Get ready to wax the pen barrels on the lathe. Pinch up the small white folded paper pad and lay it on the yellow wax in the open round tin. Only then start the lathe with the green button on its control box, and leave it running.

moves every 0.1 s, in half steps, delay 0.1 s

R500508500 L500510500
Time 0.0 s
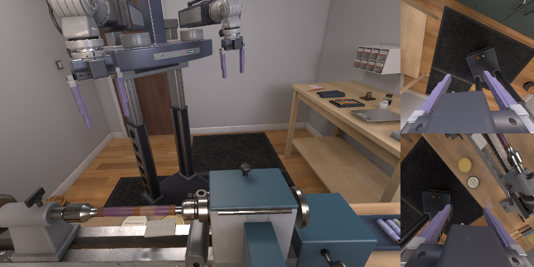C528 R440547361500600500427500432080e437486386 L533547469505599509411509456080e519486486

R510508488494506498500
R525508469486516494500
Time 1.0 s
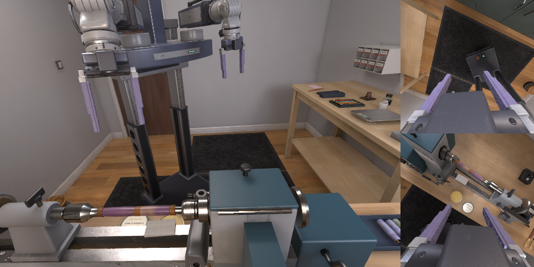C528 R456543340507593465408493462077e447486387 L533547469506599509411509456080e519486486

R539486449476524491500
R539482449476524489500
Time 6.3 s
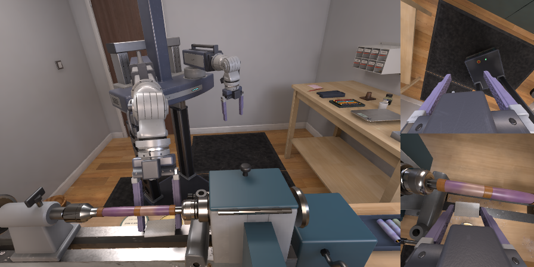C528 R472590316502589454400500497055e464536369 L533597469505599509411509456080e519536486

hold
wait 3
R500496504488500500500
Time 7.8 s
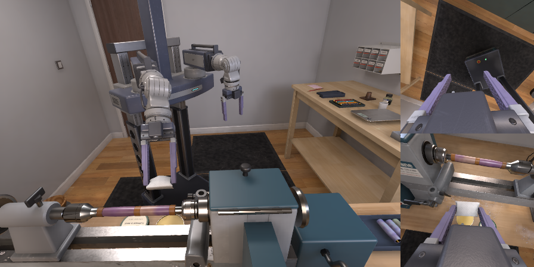C528 R469581340502575434400500496054e459536405 L533597469505599509411509456080e519536486

hold
hold
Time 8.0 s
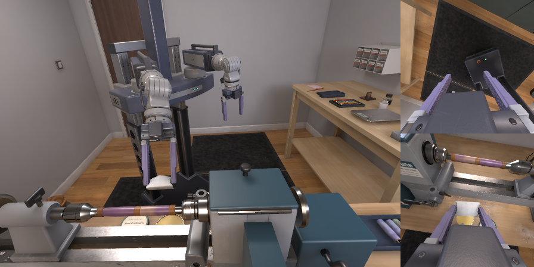C528 R469581340502575434400500496054e459536404 L533597469505599509411509456080e519536486

hold
R500510500
R500518500e502508500 L500518500e500508500
R500532500e502522500 L500532500e500522500
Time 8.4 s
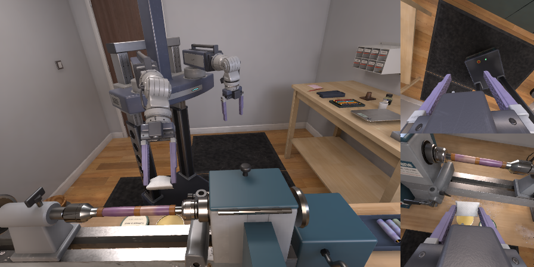C528 R469582340502575434400500496054e459536404 L533597469505599509411509456080e519536486

R500548500e502538500 L500548500e500538500
R500560500e502546496 L500562502e500546502
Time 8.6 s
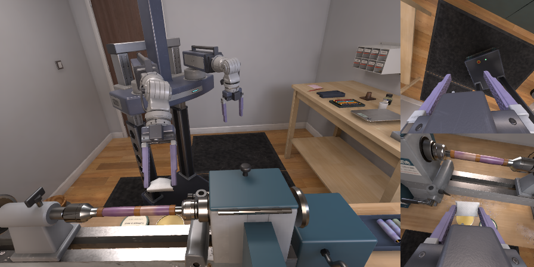C528 R469585340502575434400500496054e459540404 L533601468505599509411509456080e519540486

R500570500e502548492 L500572502e500548504
R500568500e502548492 L500570500e502548502
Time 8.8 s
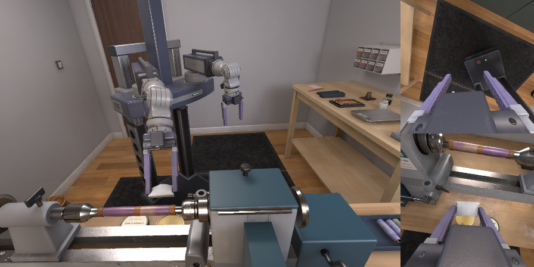C528 R469591340502576435400500496054e459545404 L533606469505599509411509456080e519545486

R500566500e502548496 L500568500e500548500
R500564502e502546498 L500570500e500546500
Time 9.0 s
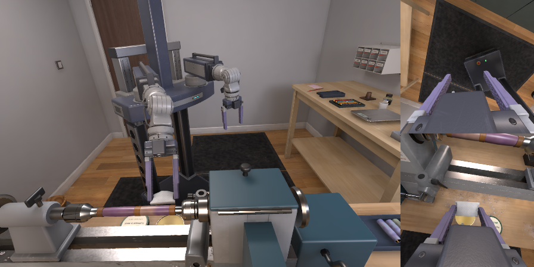C528 R469596339502576435400500496054e459550403 L533611469505599509411509456080e519550486

R500564502e502548498 L500570500e500548500
R502564500e502548498 L500570500e500548500
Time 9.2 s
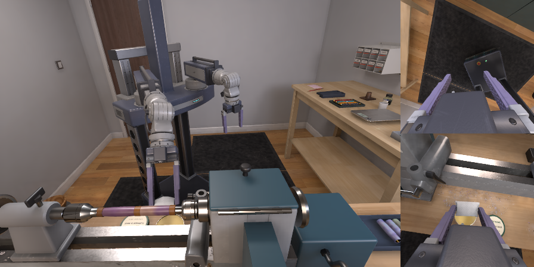C528 R469601340502576435400500496054e459555404 L533616469505599509411509456080e519555486

R502558500e502548502 L502564500e500548500
R500546500e500542506 L502550500e500542498
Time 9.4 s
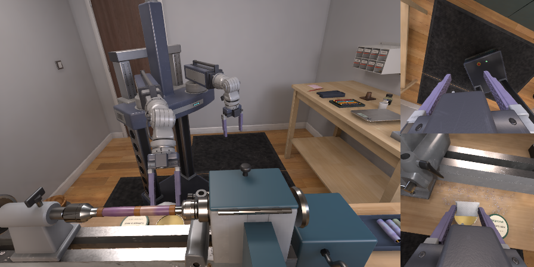C528 R469606339502576435400500496054e460560404 L533621469505599509411509456080e519560486

L500532500
hold
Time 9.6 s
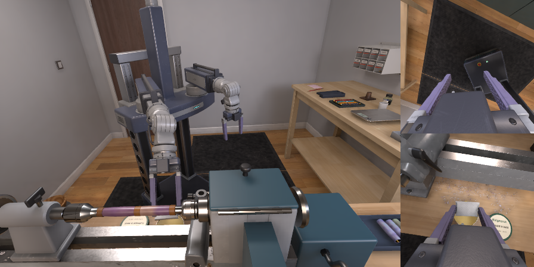C528 R469609340502575434400500496054e459563404 L533624468505599509411509456080e519563486

hold
hold
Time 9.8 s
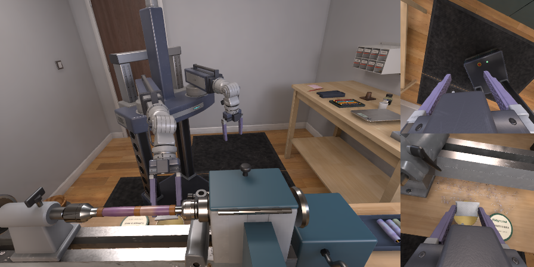C528 R469608340502575434400500496054e459563404 L533624469505599509411509456080e519563486

hold
R502530500516502500500
R502548502530502501500
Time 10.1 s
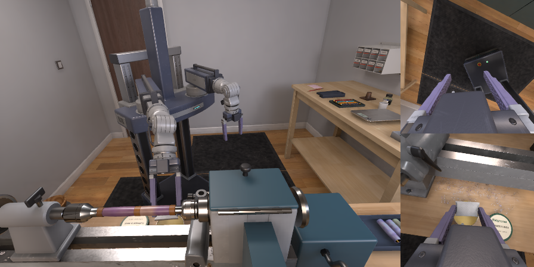C528 R469609340502575434400500496054e460563403 L533624469505599509411509456080e519563486

R502554500536502501500
R502546502532500501500
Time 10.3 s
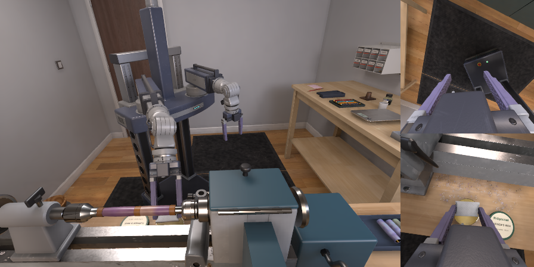C528 R469612340502581441400500497054e460563400 L533624469505599509411509456080e519563486

R500530502520500499500
hold
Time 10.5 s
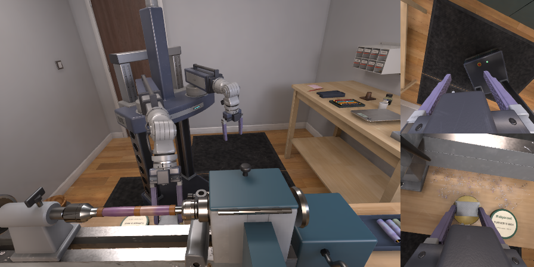C528 R470617340501588452400500497054e461563393 L533624468505599509411509456080e519563486

hold
hold
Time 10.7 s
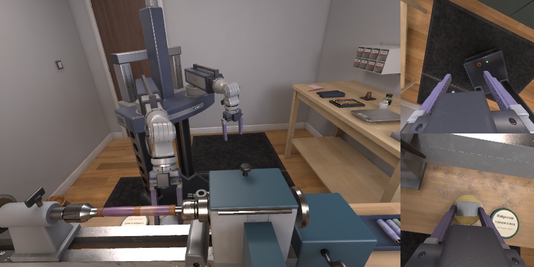C528 R469617340501589454400500497054e461563393 L533624469505599509411509456080e519563486

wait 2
R500508500500500500516 L515510458490504498491
L527510413482510499482
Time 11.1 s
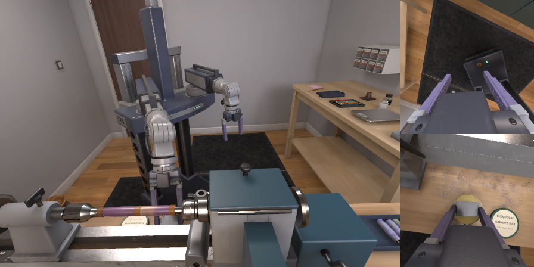C528 R469617340501589454400500497054e461563393 L533624468506599509411509456080e520563485

L535510389476512497500
L535508389476512497474
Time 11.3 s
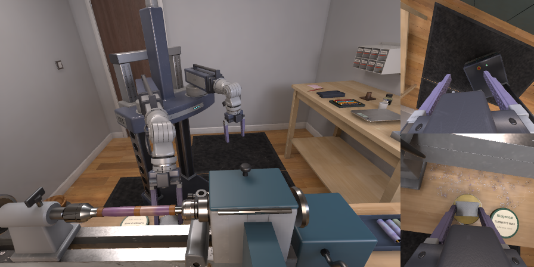C528 R469617340501589454400500497061e461563392 L536624457507600501409506459074e523563478

R500510500 L533506391476512497500
R500508500498500500500 L533504389476512497483
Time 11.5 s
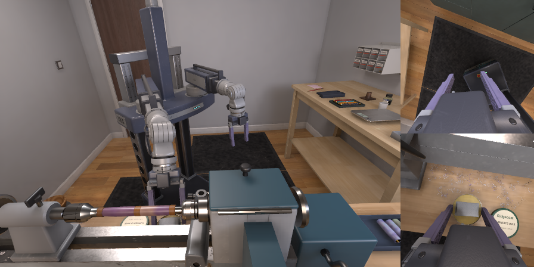C528 R469617340501589454400500497070e461563392 L539624449508600495408505461060e524563475

R500494500484500500500 L533500389474512497500
R498476504470500501500 L531498389474512497490
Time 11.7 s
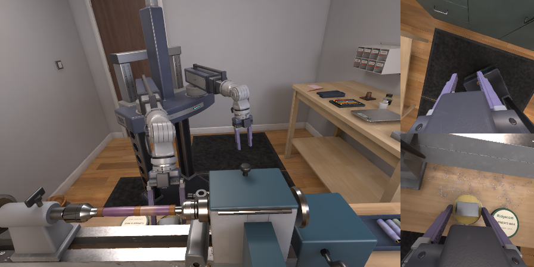C528 R469616340501588453400500497070e461563394 L543623435508598484406502466043e528563466

R490462506462500499500 L529496389474512497500
R478454505460502499504 L529492389474514497489
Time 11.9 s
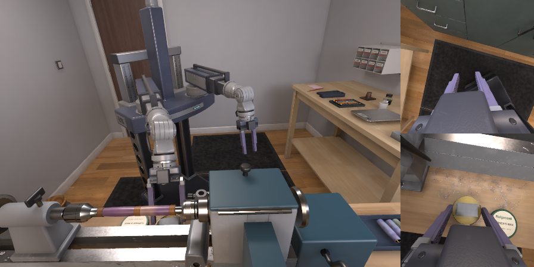C528 R469613340501582443400500497070e459563401 L546622424509597475405501470034e531563461

R454452505462506501500 L527490389474514497500
R428452506464510503507 L527488389474512497489
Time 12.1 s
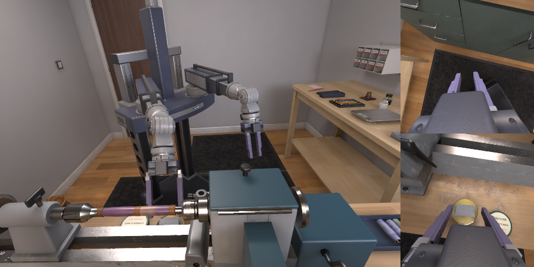C528 R466607340501573432400500498070e456563408 L549620412508594467403499475024e534563455

R410452507466512503500 L525486389474512497500
R404452507466514501507 L523482389474512497493
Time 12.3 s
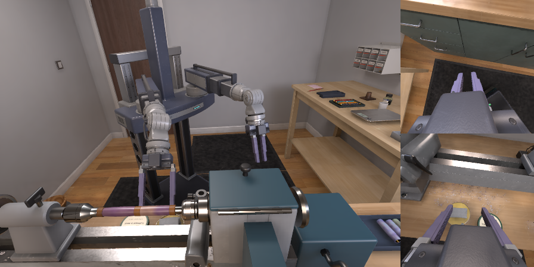C528 R458602341498564424400499502077e451563414 L552618401508591458402498479014e537563448

R404450507468514501500 L523480391474512497500
R410454505470514503500 L523478391474514497494
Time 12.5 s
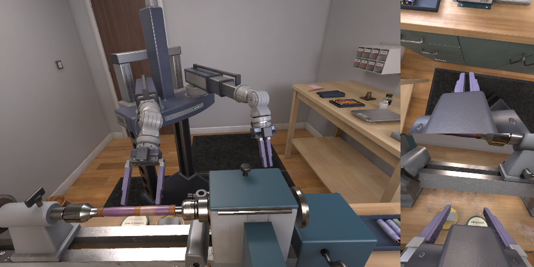C528 R449596342494555417400499507080e445563419 L554615390507586450401498483005e540563442

R442472504480510503500 L521476391474514497500
L519472391472514497500
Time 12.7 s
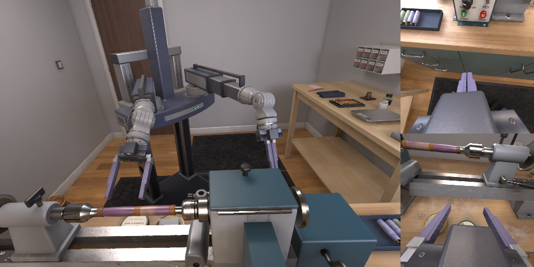C528 R440591342490547412401500511080e441563422 L557612379505582442401498488000e544563436

R496504500 L519470391472514497500
R500508500 L519466393472514497500
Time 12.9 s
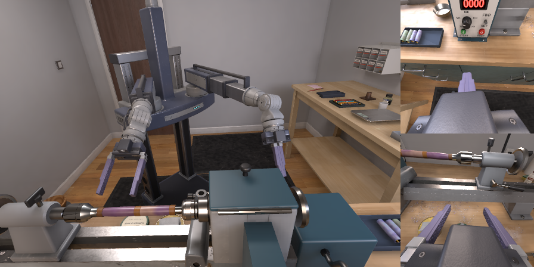C528 R439590342489546412401500512080e441563422 L558610371504577437400498492000e545563433

R500508500500500500500 L517466393472514497500
L515466402474512497500
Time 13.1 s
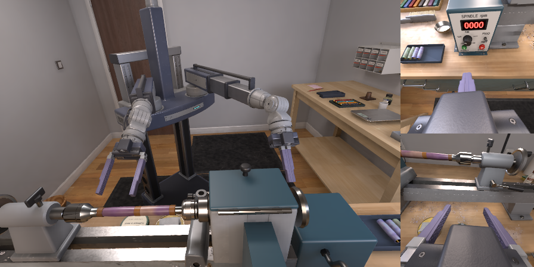C528 R439590342489545412401500512080e441563422 L560606360501571430400499497000e549563426

L510480438482508499500
L503494476
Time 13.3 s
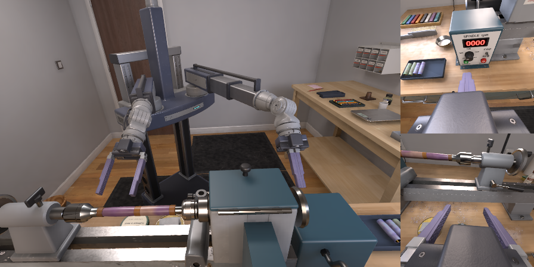C528 R439590342489545412401500512080e441563422 L562601347498563422400500502000e553563418

hold
hold
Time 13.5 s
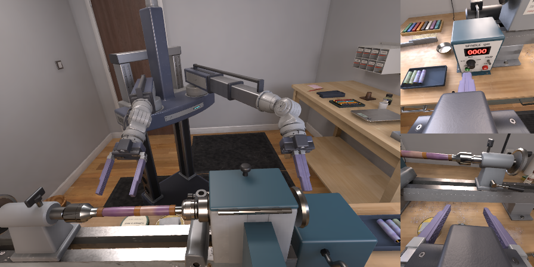C528 R439590342489545412401500512080e441563422 L562600346498562421400500503000e553563418

hold
hold
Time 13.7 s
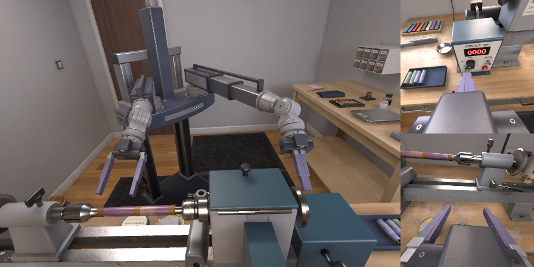C528 R439590342489545412401500512080e441563422 L562600346498562421400500503000e553563418

R500510502 L500510500
R500518502e500510500 L500518500e500510500
R500534500e500526500 L500534500e500526500
R500552500e500540498 L500552500e500540498
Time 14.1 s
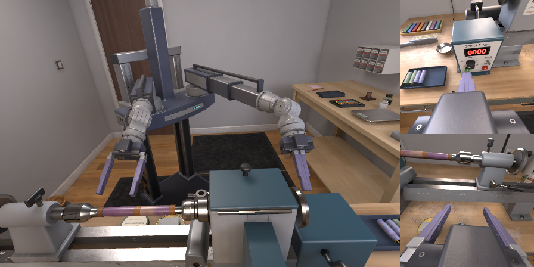C528 R439591342489546412401500512080e441565422 L562601346498562421400500503000e553565418

R500564500e500548498 L500564500e500548496
R500570502e500548496 L500570502e500548494
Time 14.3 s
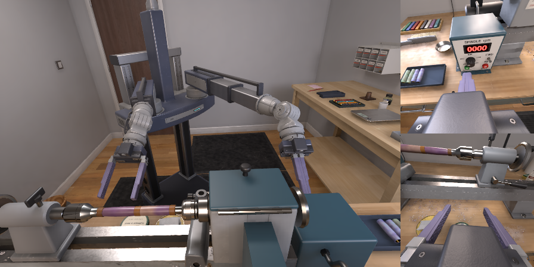C528 R439594342489546412401500512080e441567422 L562604346498562421400500503000e553567418

R500566500e500548496 L500568502e500548496
R500560500e500548500 L500562500e500548498
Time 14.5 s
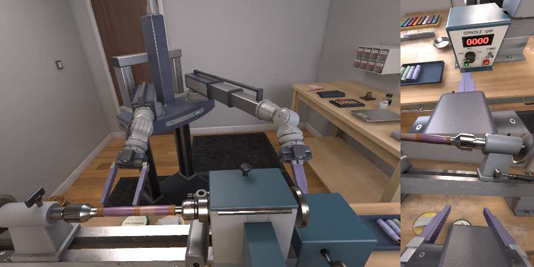C528 R439602342489547412401500512080e441575421 L562611346498563422400500503000e553575418

R500550500e500548504 L500550500e500548504
R500532502e500530504 L500532500e500530504
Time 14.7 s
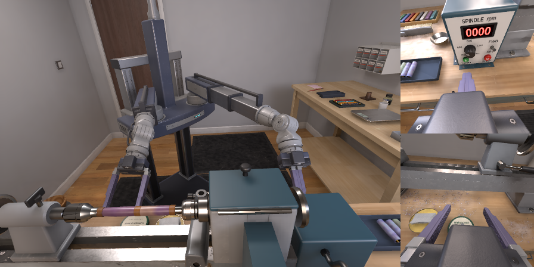C528 R438606342489547412401500512080e441580421 L562616346498563422400500503000e553580418

L502516502
hold
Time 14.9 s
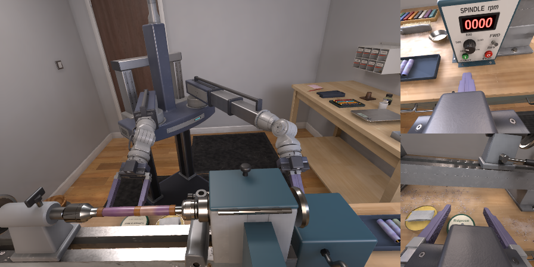C528 R439608342489545412401500512080e441581422 L562618346498562421400500503000e553581418

hold
hold
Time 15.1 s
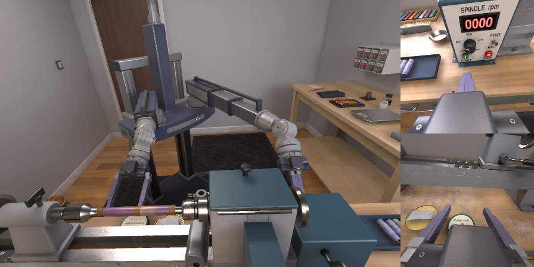C528 R439608342489546412401500512080e441581422 L562618346498562421400500503000e553581418

L499510474
L500510448
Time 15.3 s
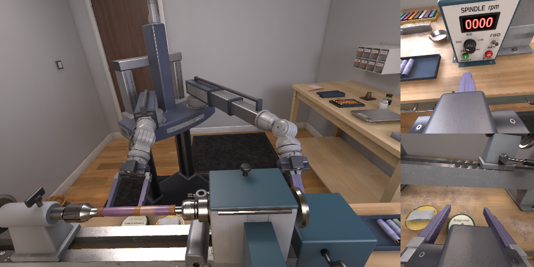C528 R439608342489546412401500512080e441581422 L562618345498562421400500503000e553581417

L500510440
L501508452
